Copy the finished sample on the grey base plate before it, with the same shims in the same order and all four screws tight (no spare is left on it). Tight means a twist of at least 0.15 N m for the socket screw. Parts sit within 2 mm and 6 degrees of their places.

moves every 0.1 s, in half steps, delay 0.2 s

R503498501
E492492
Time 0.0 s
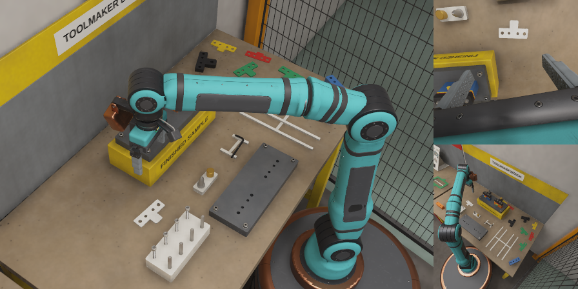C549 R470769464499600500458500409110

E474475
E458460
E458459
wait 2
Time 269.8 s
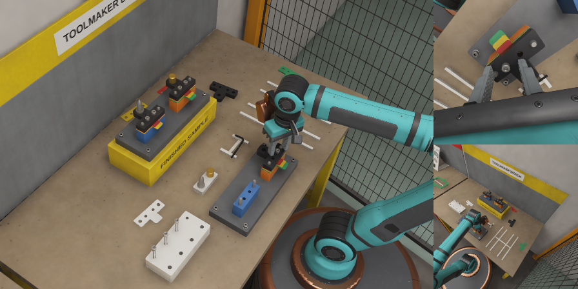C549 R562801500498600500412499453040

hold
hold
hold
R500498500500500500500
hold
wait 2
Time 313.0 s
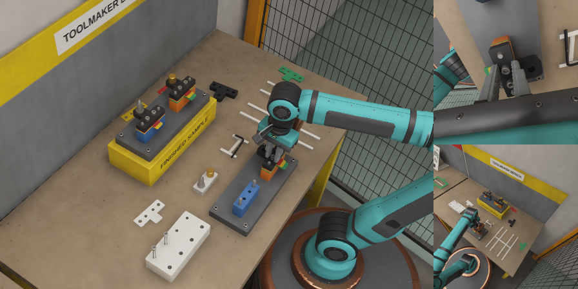C549 R558802494500600500415500552020

R502498499500412500500
R502498500500448500500
hold
hold
hold
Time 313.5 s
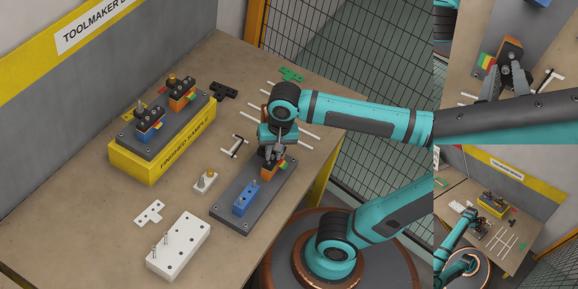C549 R558802494500600500401500489020

R500498498500500500480
hold
hold
hold
hold
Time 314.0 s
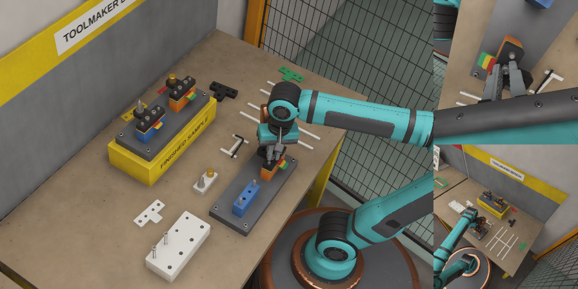C549 R558802494500600500401500489013

R500498500500524500500
R500498500500562500500
R498498500500594500500
R498498500502610500500
R500498500502612500500
R500498500501612502500
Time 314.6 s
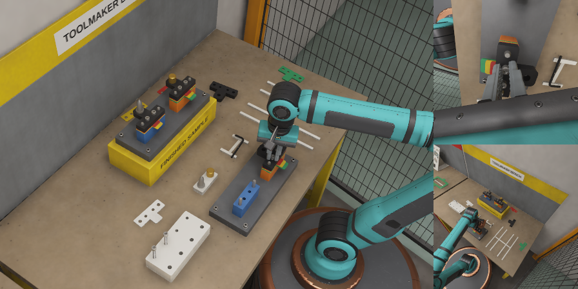C549 R558802494500600500404500527012

R500498500501612502500
R500498500500612500500
R500498500500590500500
R500496500500552500500
hold
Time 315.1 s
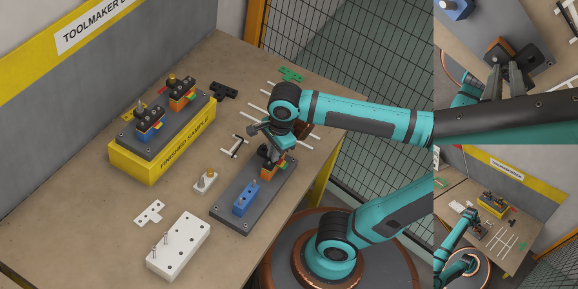C549 R558802494501600501458500591012

hold
hold
R501496498500500500514
R501496498500500500508
R500498500
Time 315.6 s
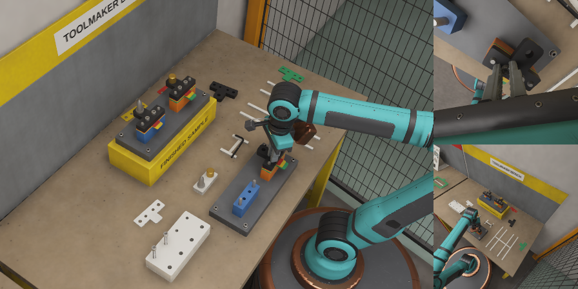C549 R558802494501600501472500596013

R500500500500476500500
R500500500500438500500
R500500500500406500500
R500498500500392500500
R501498498500388500500
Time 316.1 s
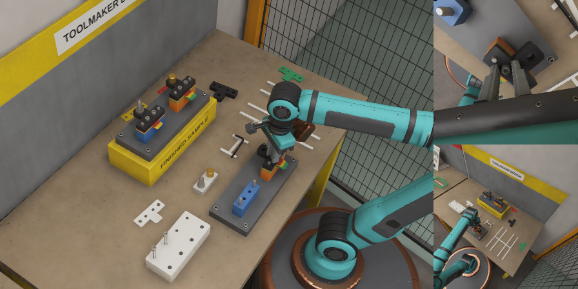C549 R558801494501600501452500588020

R499498499500388500500
R499498498500386500500
R500498500500386500500
R502498499500410500500
R502500500500450500500
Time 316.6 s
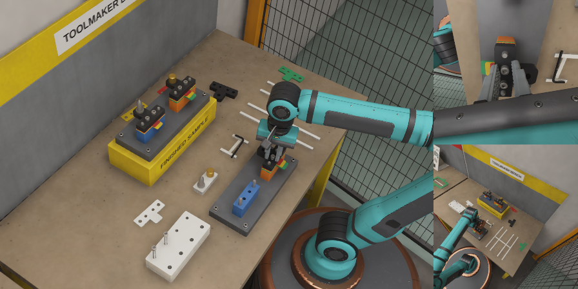C549 R557801494500600501402500520020

hold
hold
R500498500
R500498500500500500480
hold
hold
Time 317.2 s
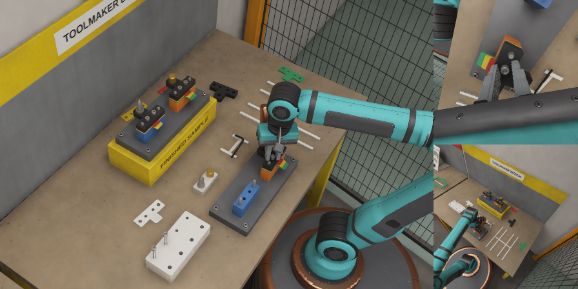C549 R557801494500600501401500489020

hold
hold
R498498500500524502500
R498498500500562502500
R498500500500594502500
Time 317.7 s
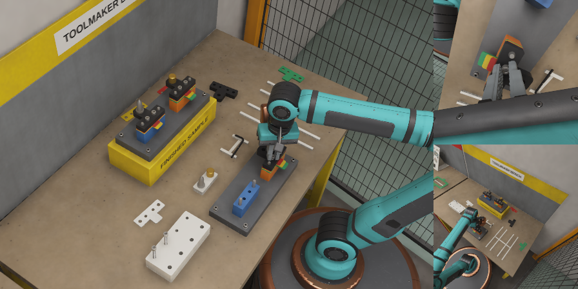C549 R558801494500600501401501490012

R498500500500610500500
R498500500500614500500
R500500500500614500500
R500500500500614500500
R500500500500614500500
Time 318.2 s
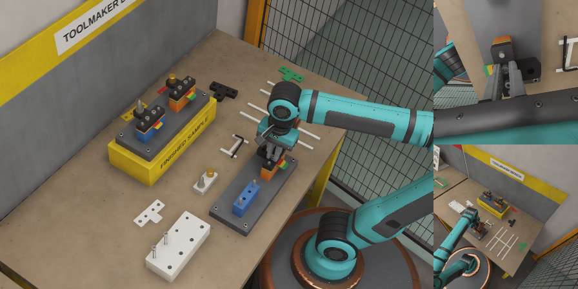C549 R558801494500600500419500558012

R500500500500590500500
R500500500500552500500
hold
hold
hold
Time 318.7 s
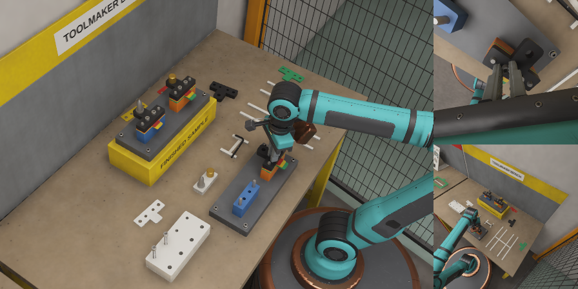C549 R558801494501600500472500596012

R500500500500500500515
R500500500500500500508
hold
R501498498500474500500
R501498498500438500500
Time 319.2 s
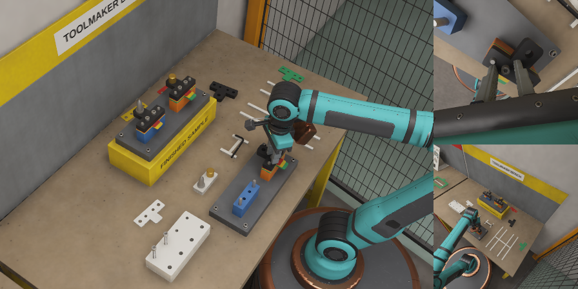C549 R558802494501600500472500596020

R500498500500406500500
R500498500500392500500
R501498498500388500500
R501498499500386500500
R502498499500386500500
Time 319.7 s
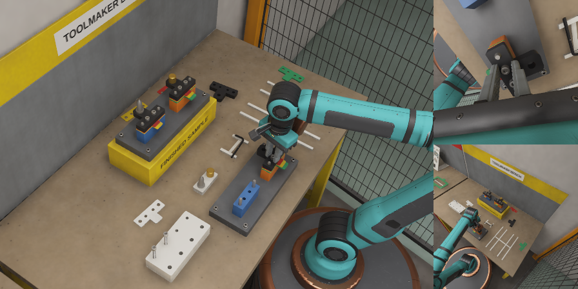C549 R558801494501600500425500566020

R500500500501388502500
R500500500501412502500
R502500500500450500500
R502498498500480500500
hold
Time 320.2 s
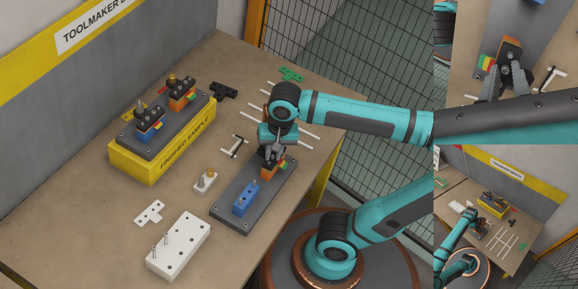C549 R558802494500600501400500493020

hold
R500498500500502500480
hold
hold
hold
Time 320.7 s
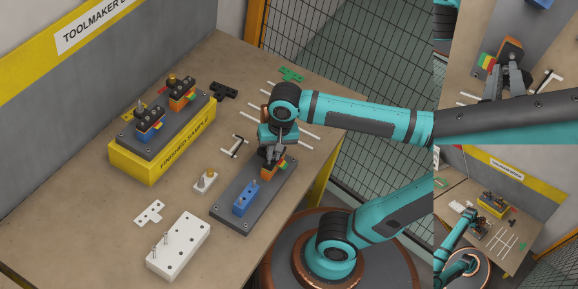C549 R558801493500600501401500489012

hold
R500500500500524500500
R500500500500560500500
R500500500500592500500
R500500500500608500500
R500498500500612500500
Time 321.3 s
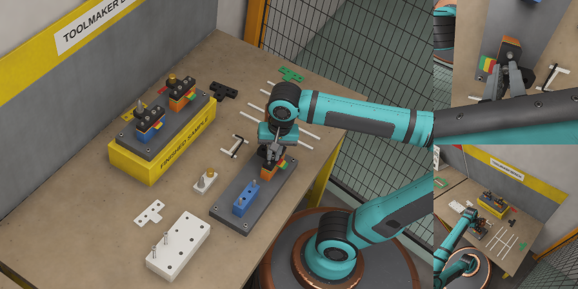C549 R558801493500600501401500511012

R500498500500614500500
R500498500500614500500
R500498500502612499500
R501498498501588498500
R501498498500550500500
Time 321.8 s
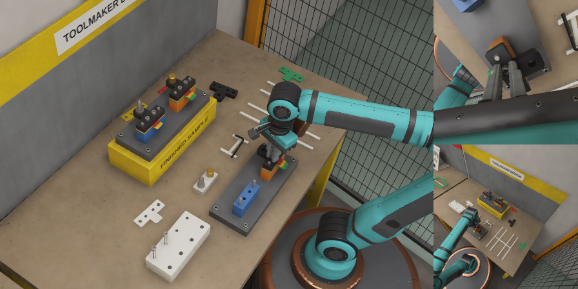C549 R557802494500600500444500583012

hold
R501498498500504500500
hold
hold
R501498498500500500514
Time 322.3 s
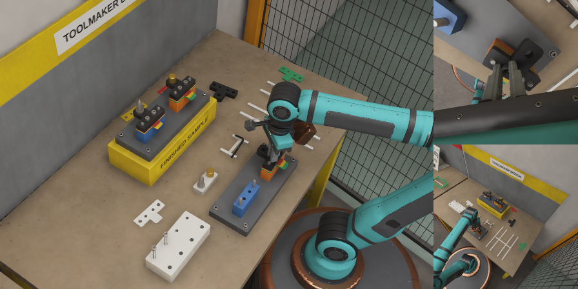C549 R557802494501600501472500596012

R501498498500500500508
hold
R500498500500474500500
R501498498500438500500
R503500499500406500500
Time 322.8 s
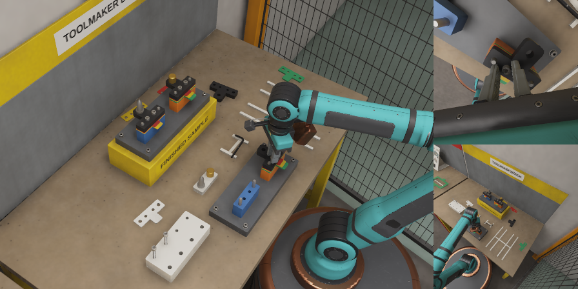C549 R557801493501600501472500596020

R503500499500392500500
R502500501500388500500
R500498500500386500500
R500498500500386500500
R500498500498386501500
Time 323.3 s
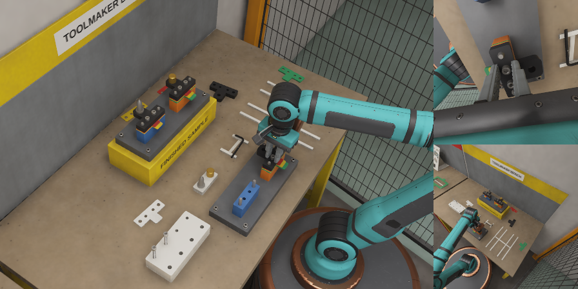C549 R558802493500600501415500553020

R502500499498412501500
R502500500500450500500
hold
R500498500
hold
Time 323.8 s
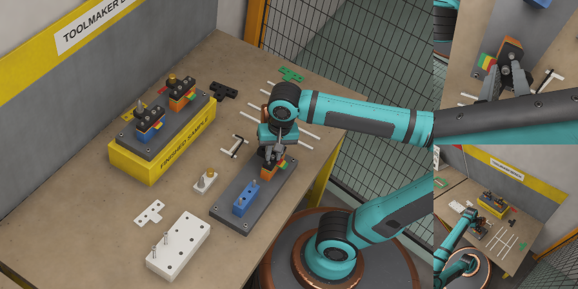C549 R558802493500600500401500490020

R500498500500500500480
hold
hold
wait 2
R500498500500524500500
R500498500500562500500
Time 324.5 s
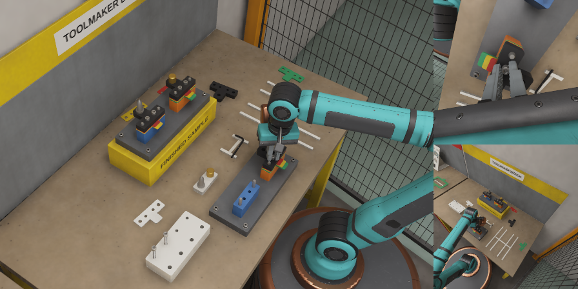C549 R558802493500600501401500489012

R500498500500594500500
R500498500500608500500
R500498500500612500500
R500498500500612500500
R500498500500612500500
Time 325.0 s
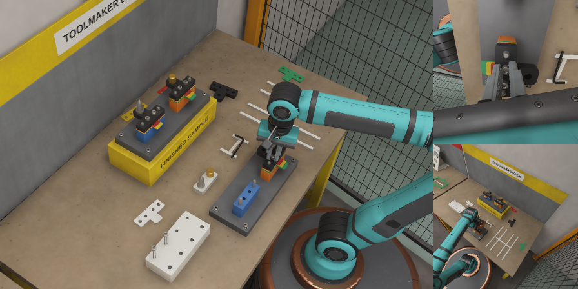C549 R558802494500600500407500536012

R500498500500612500500
R500498500500590500500
R500498500500552500500
hold
hold
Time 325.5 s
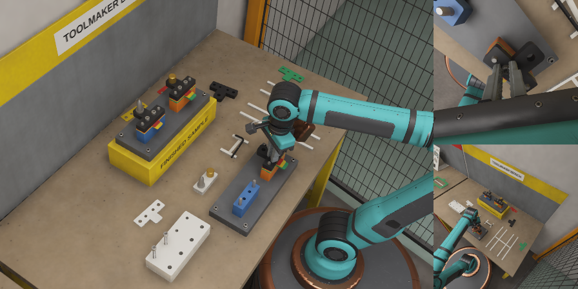C549 R558802494501600500464500593012

hold
R500498500500500500515
R500498500500500500508
hold
hold
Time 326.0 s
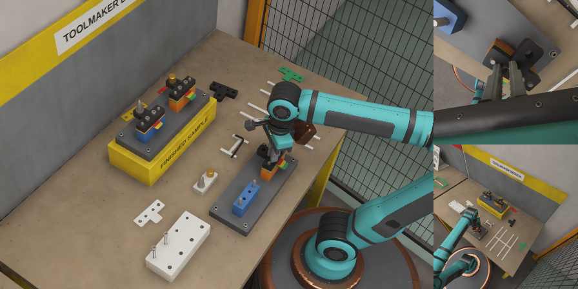C549 R557802494501600500472500596020

hold
R502500499500476500500
R502500499500438500500
R501500498500406500500
R500498500500392500500
R500498500500388500500
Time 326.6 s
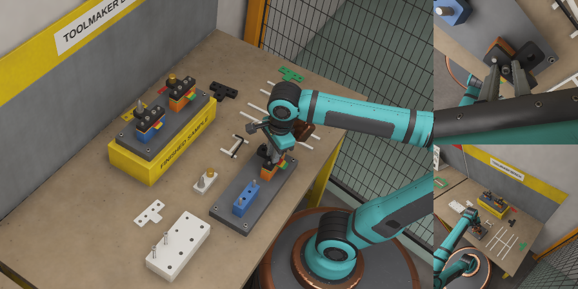C549 R558802494501600500452500588020

R503498500500386500500
R502498499501386502500
R502498499501388502500
R500498500500412500500
R500498500500450500500
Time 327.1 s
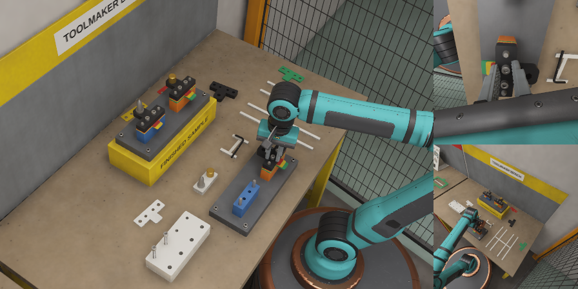C549 R558802494500600501402500520020

R500498500500480500500
hold
hold
R502500500500502500480
hold
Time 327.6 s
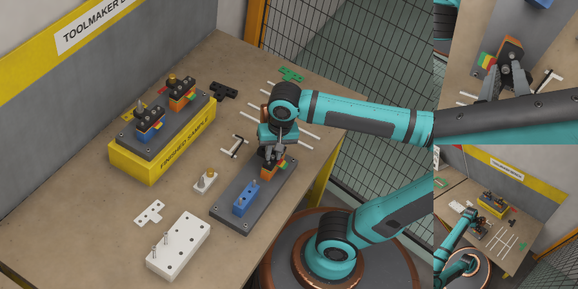C549 R558801494500600501401500488020

hold
hold
hold
R500498500500524500500
R500498500500562500500
R500498500500594500500
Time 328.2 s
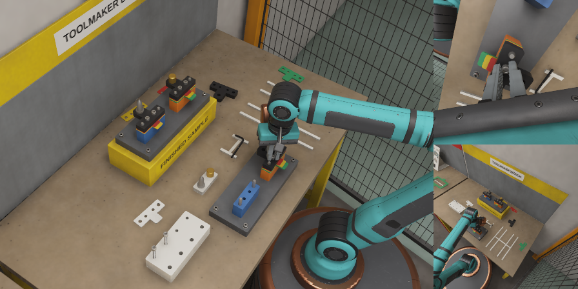C549 R558801494500600501401500490012

R500498500500608500500
R500498500500610500500
R500496500500612500500
R500496500500612500500
R500496500500612500500
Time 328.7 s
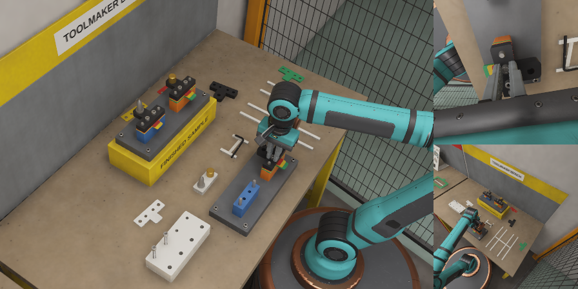C549 R558801494500600500419500558012

R500496500500588500500
R500496500500552500500
hold
hold
hold
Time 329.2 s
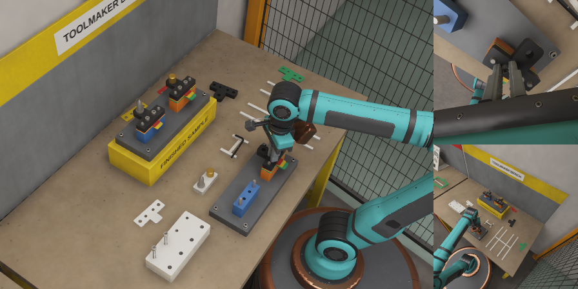C549 R558802494501600500471500596012

R500496500502500501514
R500496500502500501508
hold
hold
hold
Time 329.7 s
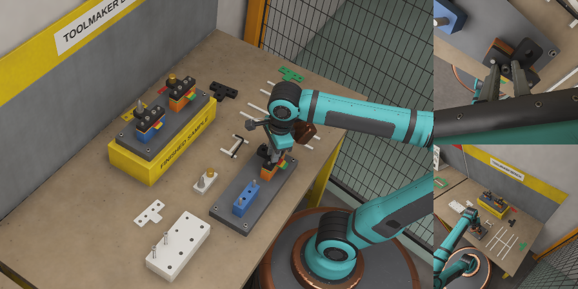C549 R558801494500600501472499596020

R501500498500476500500
R501500498498438499500
R501500498498406499500
R501498498500392500500
R500498500500388500500
R501498501500386500500
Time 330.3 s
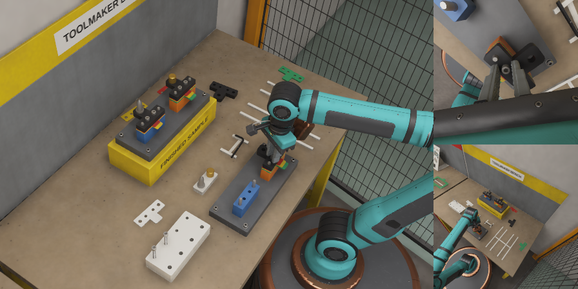C549 R558801494501600500445500583020

R501500502500386500500
R502498499500388500500
R501498498500412500500
R502498498500450500500
R502500500500480502500
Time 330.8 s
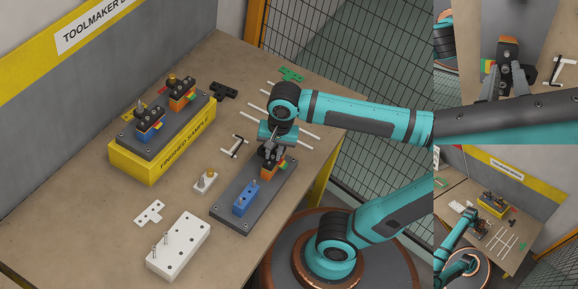C549 R558801494500600500401500511020

hold
R500498500
R500498500500502500480
hold
hold
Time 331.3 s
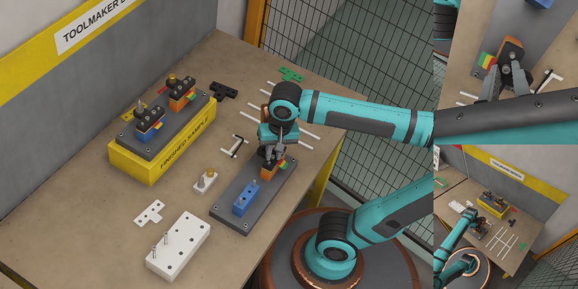C549 R558801494500600500401500488020

hold
hold
R500498500500524500500
R500500500500560500500
R500500500500594500500
R500500500500608500500
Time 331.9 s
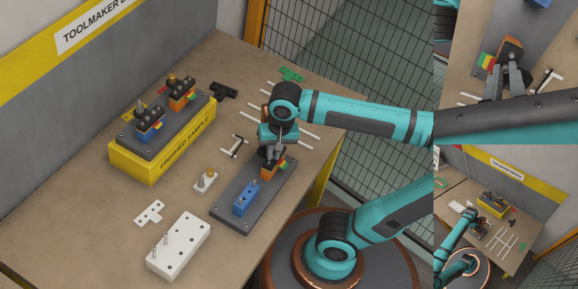C549 R558801494500600500400500493012

R500500498500612500500
R499500498502612499500
R501500497502612499500
R502500499500612500500
R501500498498588499500
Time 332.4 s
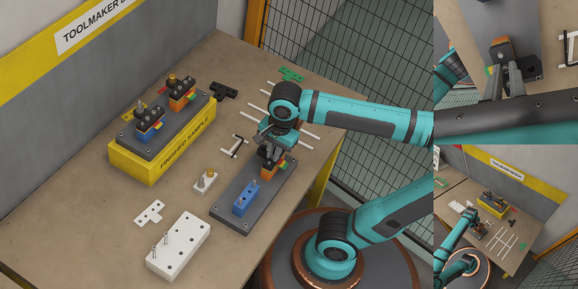C549 R558801494500600501424499565012

R501500498498552499500
hold
hold
hold
R501500498500500500514
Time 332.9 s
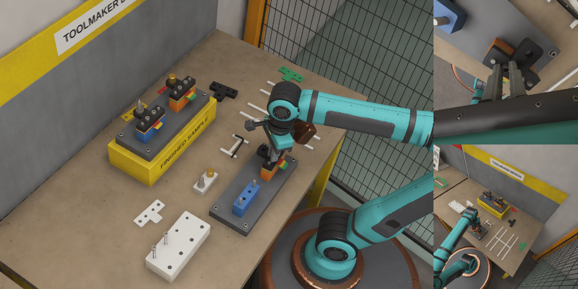C549 R558801494501600501472500596012

R501500498500500500508
hold
hold
hold
R502498501500474500500
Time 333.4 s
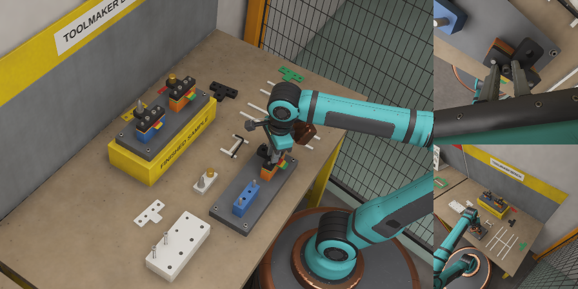C549 R558801493501600501472499596020

R502498501500438500500
R500498500500406500500
R500498500500392500500
R500498500500388500500
R501498499499386501500
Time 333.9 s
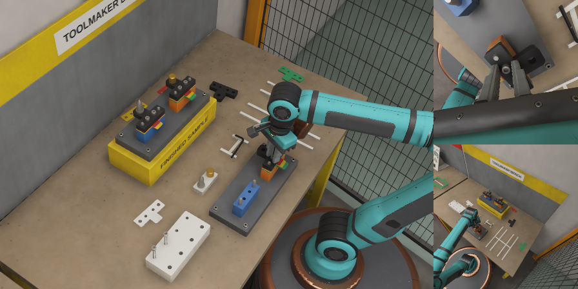C549 R558801494501600501438500578020

R500498500498386501500
R500498500500388500500
R500498500500412500500
R500500500500448500500
hold
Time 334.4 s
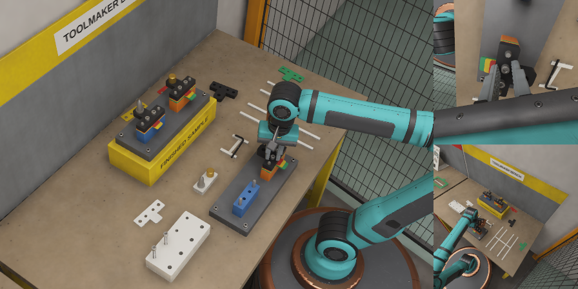C549 R558801494500600501400500503020

hold
hold
R500498498500502500480
hold
hold
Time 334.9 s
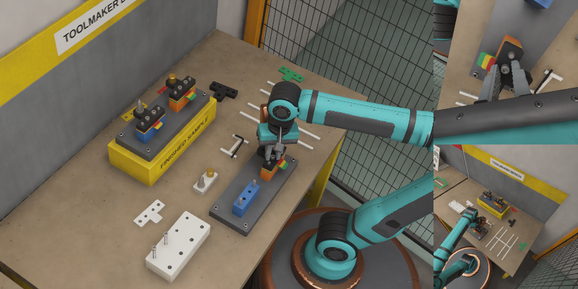C549 R557801494500600500401500489020

hold
hold
R500498498500524500500
R500498498500562500500
R500498498500594500500
R500498498500608500500
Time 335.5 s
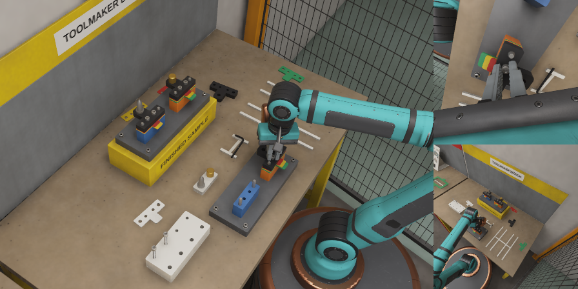C549 R558801494500600500400500497012

R498500498500612500500
R497500499500614500500
R497500499500614500500
R499500498500614500500
R498500499500590500500
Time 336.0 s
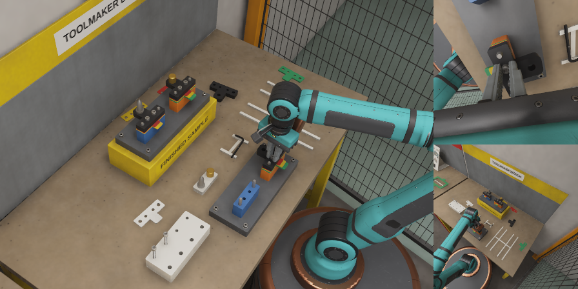C549 R558801494501600500430500571012

R498500499500554500500
hold
hold
hold
R500498500
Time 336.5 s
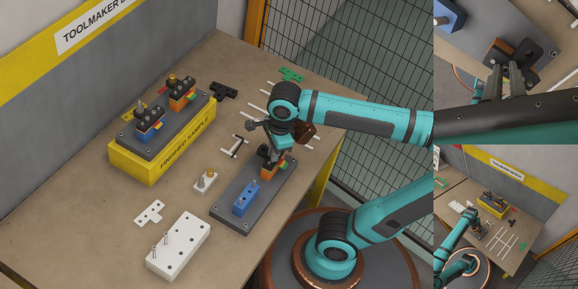C549 R558801494501600500472500596012

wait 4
R500498500500500500514
R500498500500500500508
hold
hold
R501500498500482500500
R501498498500446500500
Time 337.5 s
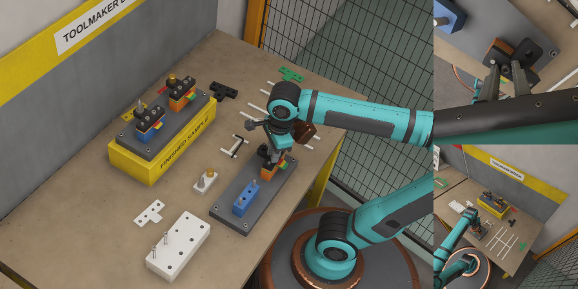C549 R558801494501600500472500596020

R501498498500412500500
R501498498500394500500
R501498498500388500500
R500498500499388501500
R500498500498388501500
